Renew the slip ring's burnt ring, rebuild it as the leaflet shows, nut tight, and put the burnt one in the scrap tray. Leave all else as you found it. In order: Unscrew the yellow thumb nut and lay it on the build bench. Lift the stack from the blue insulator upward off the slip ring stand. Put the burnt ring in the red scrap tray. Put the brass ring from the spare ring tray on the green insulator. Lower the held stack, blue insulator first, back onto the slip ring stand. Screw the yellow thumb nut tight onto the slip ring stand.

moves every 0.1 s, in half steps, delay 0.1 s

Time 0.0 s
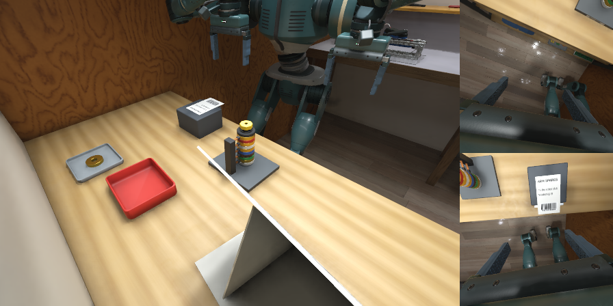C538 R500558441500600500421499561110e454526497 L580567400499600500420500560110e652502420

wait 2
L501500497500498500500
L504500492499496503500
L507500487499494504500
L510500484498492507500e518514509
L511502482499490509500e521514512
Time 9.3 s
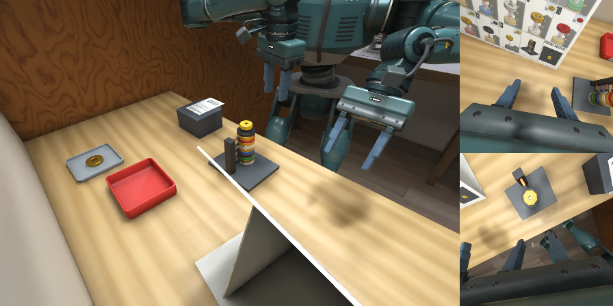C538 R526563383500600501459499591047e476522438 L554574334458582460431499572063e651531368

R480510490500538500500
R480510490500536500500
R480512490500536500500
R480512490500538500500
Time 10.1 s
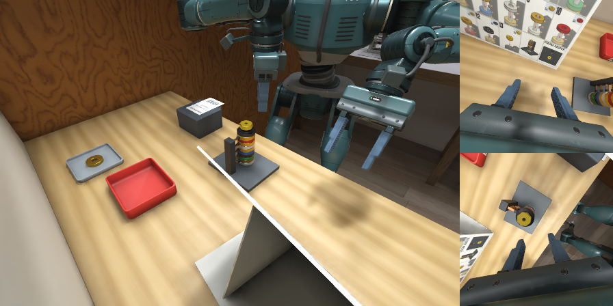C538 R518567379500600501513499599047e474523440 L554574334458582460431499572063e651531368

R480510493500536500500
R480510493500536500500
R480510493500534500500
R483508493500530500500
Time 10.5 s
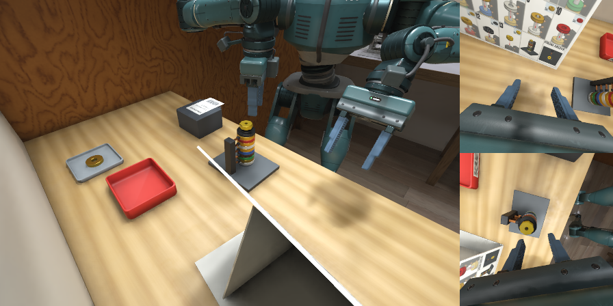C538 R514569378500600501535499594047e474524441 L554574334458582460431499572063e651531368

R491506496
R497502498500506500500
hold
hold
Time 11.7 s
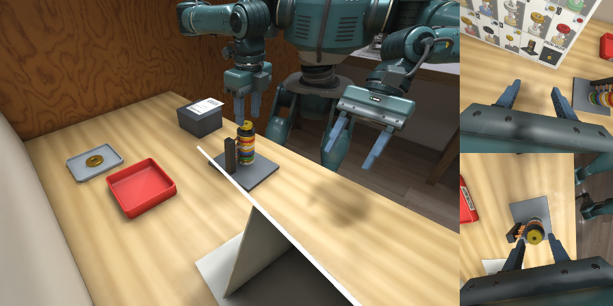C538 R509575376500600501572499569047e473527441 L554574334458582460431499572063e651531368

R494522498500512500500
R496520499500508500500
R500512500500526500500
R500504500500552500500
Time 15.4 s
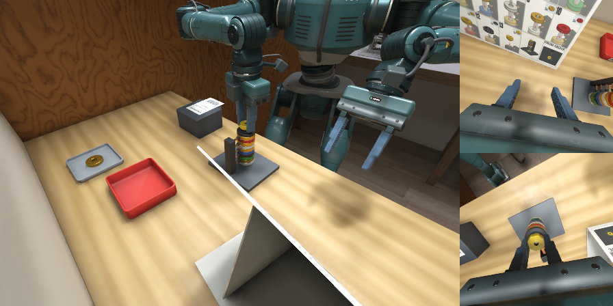C538 R508579376501600499570499428029e473529441 L554574334458582460431499572063e651532368

R499498502500390500500e500492500
R499498502500392500500
R499498502500392500500
R499498502500392500500
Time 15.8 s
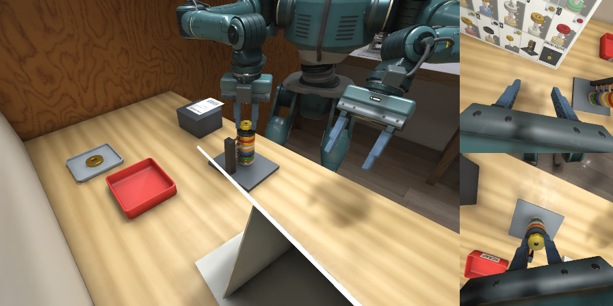C538 R508579375501600500599499488029e472528441 L554574333458582460431499572063e651531368

R499498502500392500500
R499498502500392500500
R497498500500392500500
R497498500500392500500
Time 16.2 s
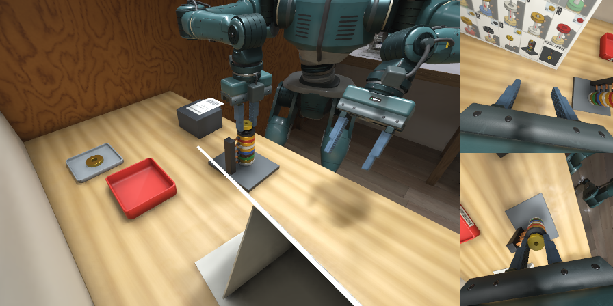C538 R509579375501600500579499561029e473529441 L554574334458582460431499572063e651531368

R498498499500392500500
R498498499500392500500
R498498499500392500500
R498498499500392500500
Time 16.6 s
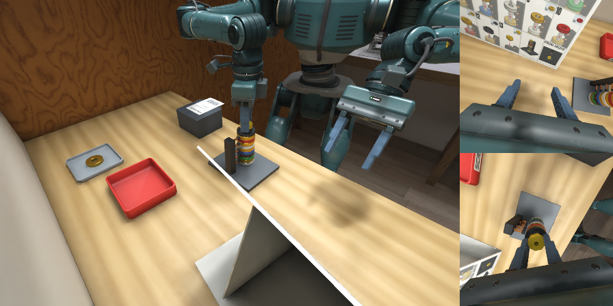C538 R509579375500600501504499600029e473529441 L554574334458582460431499572063e651531368

R498498499500392500500
R498498499500392500500
R498498499500392500500
R498498499500392500500
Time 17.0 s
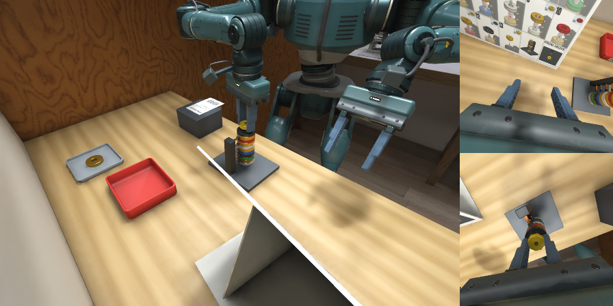C538 R509579376500600501440499580029e473529441 L554574334458582460431499572063e651531368

R498498499500394500500
R498498499500392500500
R498498499500394500500
R498498499500408500500
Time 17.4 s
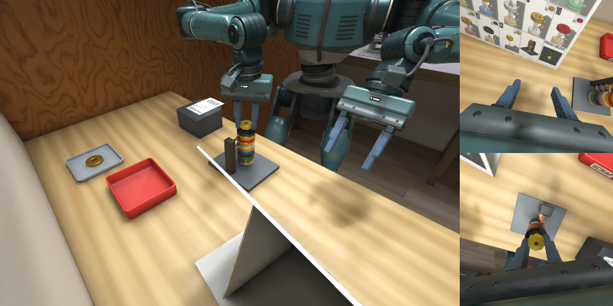C538 R509579376499600500400499505029e473529441 L554574334458582460431499572063e651531368

R498498499500428500500
R498498499500458500500
hold
hold
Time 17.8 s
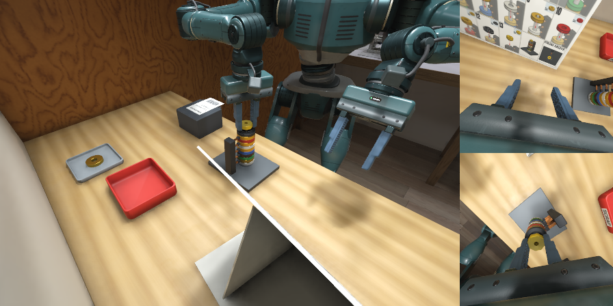C538 R509579376499600500407499463029e473529441 L554574334458582460431499572063e651531368

hold
R498498499500502500514
R498498499500502500510
hold
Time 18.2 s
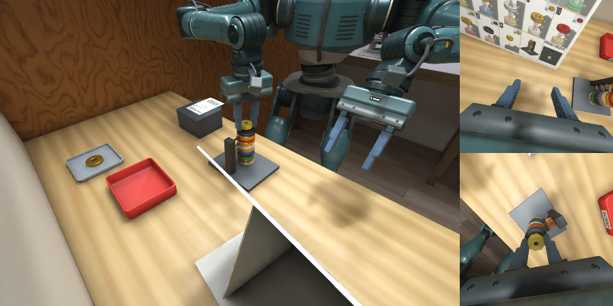C538 R509579376499600500407499463040e473529441 L554574334458582460431499572063e651531368

hold
R502500501500514500500
R502500501500542500500
R500500500500574500500
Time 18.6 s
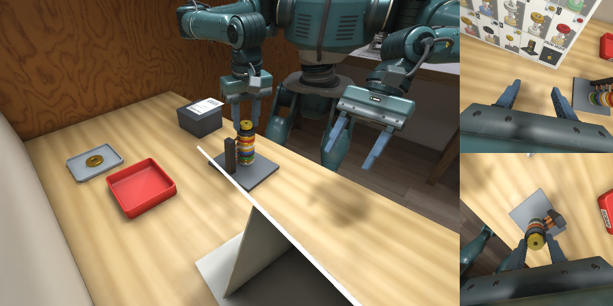C538 R509579376499600500405500470039e473529441 L554574334458582460431499572063e651531368

R500502500500598500500
R500502500500610500500
R500500500500614500500
R500498500500614500500e500492500 Le498500499
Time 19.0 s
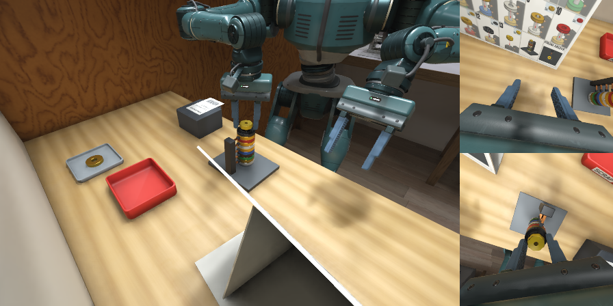C538 R509579376500600501408499539039e473529441 L554574334458582460431499572063e651531368

R500500500500616500500
R500500500500616500500
R498498499500616500500
R498500499500614500500
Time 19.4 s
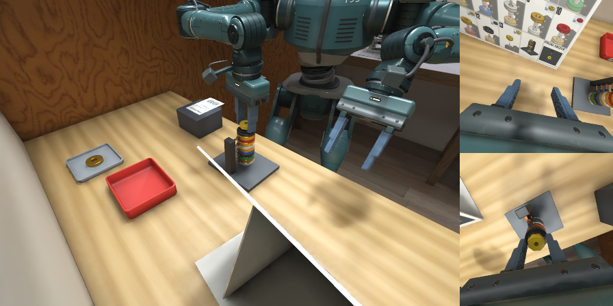C538 R509579375500600501457499591039e473528441 L554574334458582460431499572063e651531368

R500500500500614500500
R501500498500616500500
R501500498500616500500
R500500500500614500500
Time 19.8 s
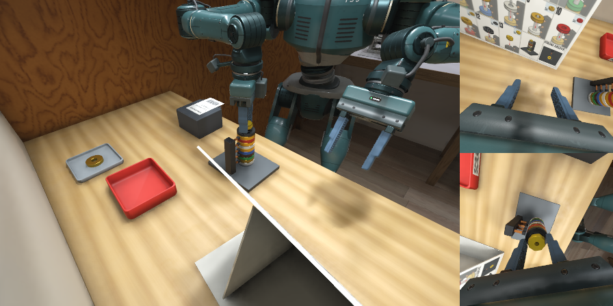C538 R509579375501600501538499592039e473528441 L554574334458582460431499572063e651531368

R499500502500614500500
R499500502500616500500
R500500500500616500500
R500500500500616500500
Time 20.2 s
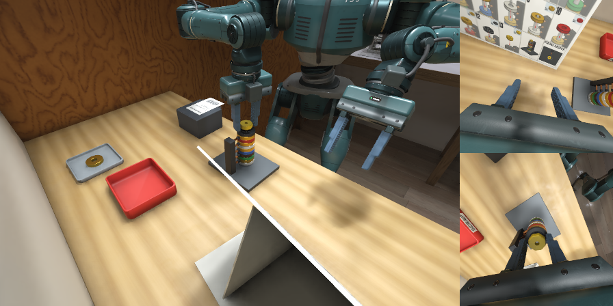C538 R508579375501600500594499535039e473529441 L554574334458582460431499572063e651531368

R500500500500616500500
R500500500500616500500
R500500500500614500500
R500500500500614500500
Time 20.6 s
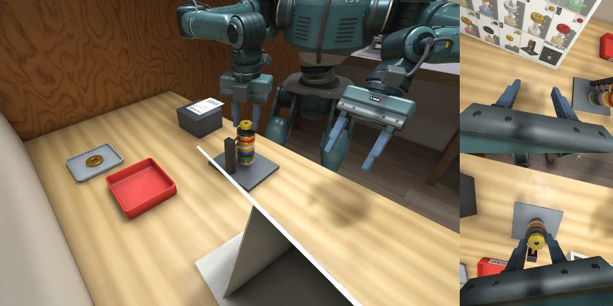C538 R508579375501600499589499454039e473529442 L554574334458582460431499572063e651531368

R500500500500616500500
R500500500500616500500e500492500
R500500500500616500500
R500500500500606500500
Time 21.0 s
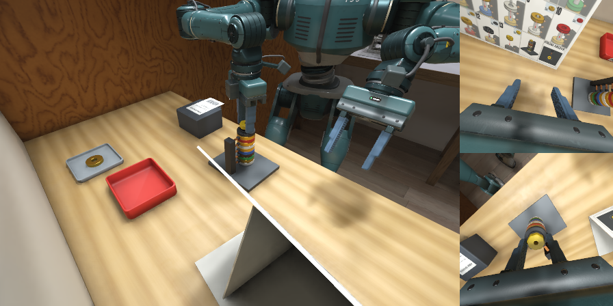C538 R508579376500600499516499401039e472528441 L554574334458582460431499572063e651530368

R502502501501588498500
R500500500501560498500
R500500500500530500500
hold
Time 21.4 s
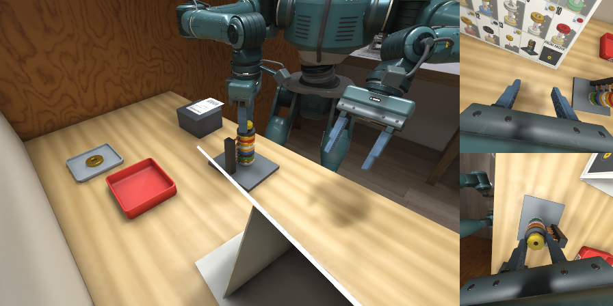C538 R508579376500600499463499407039e473528441 L554574334458582460431499572063e651531368

hold
R500500500500498500461
hold
hold
